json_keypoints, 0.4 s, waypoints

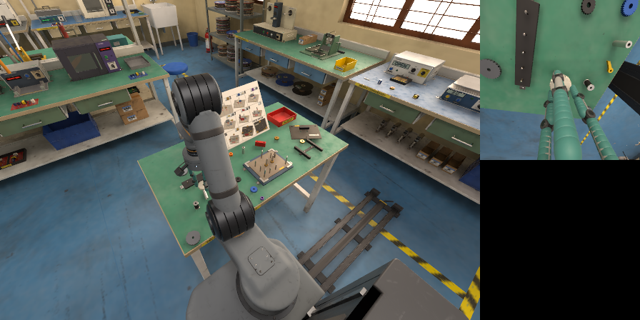R 510 -46 81, 0 1 -100, -53 -85 0, 43. Base. Camera 5 121 761, 56 -40 -72, -58 -81 0
{"arm": {"points": [510.5, -47.3, 200.7, 527.0, -19.8, 80.9, 493.6, -73.1, 80.5]}, "base": [0.0, 0.0, 0.000]}

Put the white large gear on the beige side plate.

{"arm": {"points": [494.1, -191.6, 208.9, 507.5, -167.8, 88.9, 480.9, -215.7, 88.9]}, "base": [0.0, 0.1, 0.000]}
